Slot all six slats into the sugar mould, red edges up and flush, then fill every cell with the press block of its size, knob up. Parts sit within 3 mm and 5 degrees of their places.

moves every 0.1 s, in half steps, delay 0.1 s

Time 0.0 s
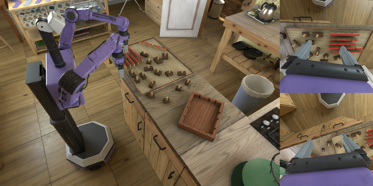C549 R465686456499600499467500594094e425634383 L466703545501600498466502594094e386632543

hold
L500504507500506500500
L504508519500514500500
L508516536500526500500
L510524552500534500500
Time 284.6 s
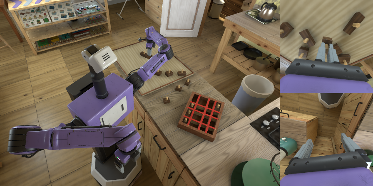C549 R486686318499600501565500576094e404634316 L520736573499600498530502595013e543673492

L571478403500474500500e539448403
L577494391497472500500e538454394
L579502387497472500500e534464390
L578502388497472500500e530474390
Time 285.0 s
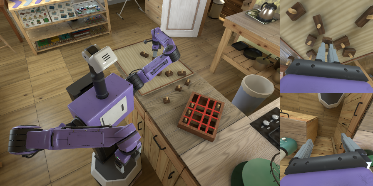C549 R486686317499600501565500576094e404634316 L532732557500600499515501599013e549665477

L577502391498472501500e523480391
L577502391498472501500e515484391
L579502390498472501500e510488390
L577502391497472500500e504492392
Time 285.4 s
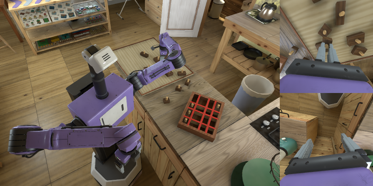C549 R486686318499600501565500576094e404634316 L545732538500600499499501600013e554661457

L576502389497472500500e497494396
L576500389497472500500e488494398
L578498388497470500500e482494400
L579496390499470498500e477496406
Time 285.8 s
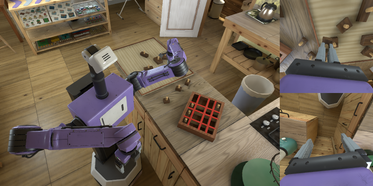C549 R486686318499600501565500576094e404634316 L558732518500600498482502598013e554660439

L578496393500470500500e476498414
L579498394500472500500e473500421
L581500393498472501500e472502429
L580502392497472500500e471504435
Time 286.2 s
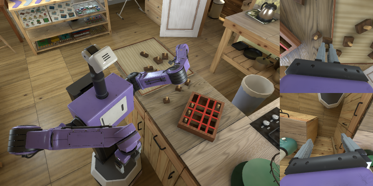C549 R486686317499600501565500576094e404634316 L571731500500600499465501594013e550660423

L579502390497472500500e470506440
L577500391499472498500e472506446
L575500392499472498500e474506453
L575500392499472498500e477506460
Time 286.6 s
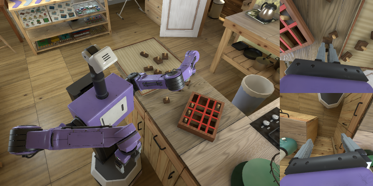C549 R486686317499600501565500576094e404634316 L585731481501600498450502587013e545661412

L575500392499472498500e481508467
L579500390500472500500e485510472
L580502389500472500500e489510478
L580502389499472498500e495510486
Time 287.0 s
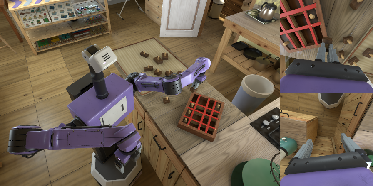C549 R486686317499600501565500576094e404634316 L598731461501600499436502577013e541662405

L579502390499472498500e501512492
L578500393499472498500e504514495
L577500394499472498500e513518501
L578500395499472498500e519520509
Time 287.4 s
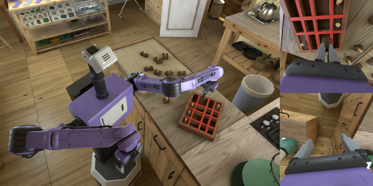C549 R486686317499600501565500576094e404634316 L612732442501600499424501565013e541665403

L576500397499472498500e526522516
L577512401499472498500e532530521
L568526410499476498500e534540520
L547542439499482498500
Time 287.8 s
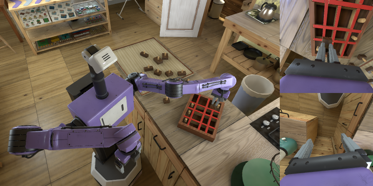C549 R486686317499600501565500576094e404634316 L625733424501600500414501551013e545669405

L522550469
L507540493
L500520500499500498500
hold
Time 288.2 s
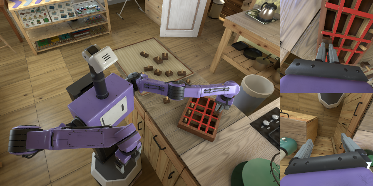C549 R486686317499600501565500576094e404634316 L630740418502600499411502546013e549675407

hold
hold
hold
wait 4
L500502500
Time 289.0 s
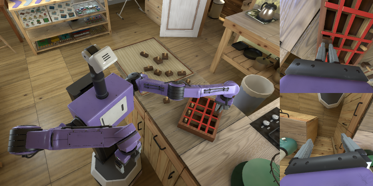C549 R486686317499600501565500576094e404634316 L629740418502600499412502547013e548675406

L499504498
L499508498
L500510497
L500512497
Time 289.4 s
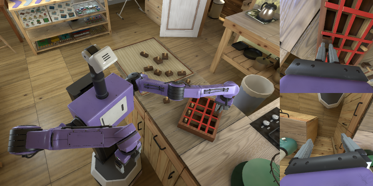C549 R486686317499600501565500576094e404634316 L629741418502600499412502547013e548675406

L500512497
L500514500
L500514500
L500512500
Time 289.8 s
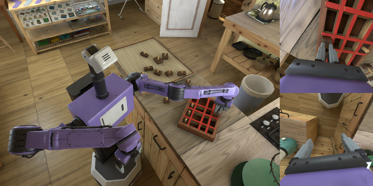C549 R486686317499600501565500576094e404634316 L630744418502600499412502547013e549676406

L500508500
hold
hold
hold
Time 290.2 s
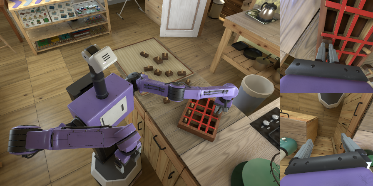C549 R486686317499600501565500576094e404634316 L630745418502600499412502547013e549677406

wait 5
L500504500
L500510500
L500516500
L500520500
L500520500
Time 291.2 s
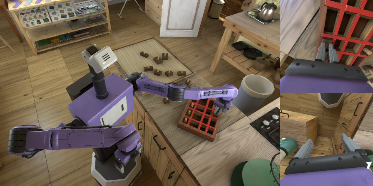C549 R486686317499600501565500576094e404634316 L630747417502600499412502547013e549678406

L500522500
L500522500
L500520500e502516496
L500516500
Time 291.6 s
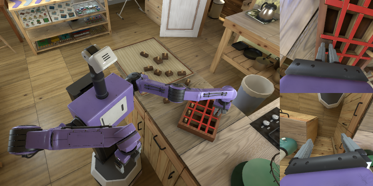C549 R486686317499600501565500576094e404634316 L630751417502600499412502547013e549679406

L500512500
hold
hold
hold
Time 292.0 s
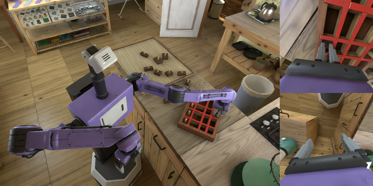C549 R486686317499600501565500576094e404634316 L630753418502600499412502547013e550681405

hold
L500500500500500500520
hold
hold
hold
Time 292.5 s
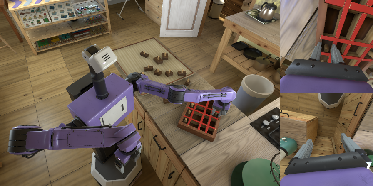C549 R486686317499600501565500576094e404634316 L630753417502600499412502547033e550681405

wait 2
L500478500
L500452503
L486428518500504500500
L466420539500508500500e475450489
L442440566500512500500e465452478
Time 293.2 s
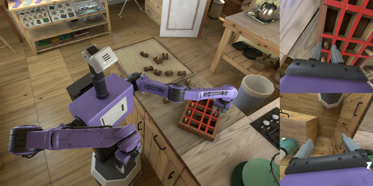C549 R486686317499600501565500576094e404634316 L629746418502600499412502547033e549677406

L426466582500514500500e463460475
L417492594500516500500e467470477
L415500598501518502500e473476483
L414502600501518502500e480480490
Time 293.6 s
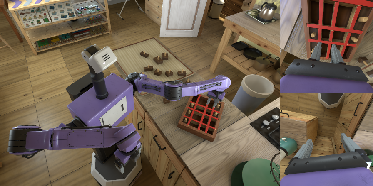C549 R486686317499600501565500576094e404634316 L618739431503600498416503554033e542670402

L413502599501518502500e487484495
L413502599501516502500e492486499
L412502597501516502500e497490502
L412500600501518502500e501490509
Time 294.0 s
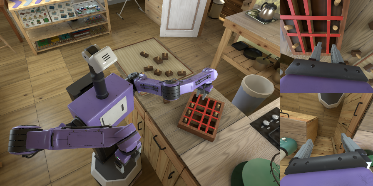C549 R486686317499600501565500576094e404634316 L603739448502600498422503562033e539666400

L413498602501518502500e507490517
L415498602501518502500e513490522
L414500600501516502500e520492528
L415504598501516502500e525496531
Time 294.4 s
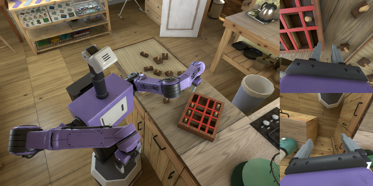C549 R486686317499600501565500576094e404634316 L589739465502600498429503570033e540664403

L414504596501518502500e527498537
L414504596501518502500e531500544
L413502599500518500500e534500552
L413500599500516500500e536500558
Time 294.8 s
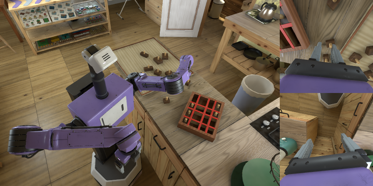C549 R486686317499600501565500576094e404634316 L574739482501600498437503577033e544663409

L412500597503516500500e535500566
L416500596503516500500e534500572
L416500596503518500500e534502582
L418500598501518502500e531504591
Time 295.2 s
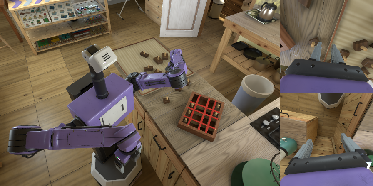C549 R486686318499600501565500576094e404634316 L559739499502600498444503583033e551663420

L416500599501518502500e526504599
L415500598501516502500e522506603
L412500597500516500500e517508603
L414500596502516499500e509510609
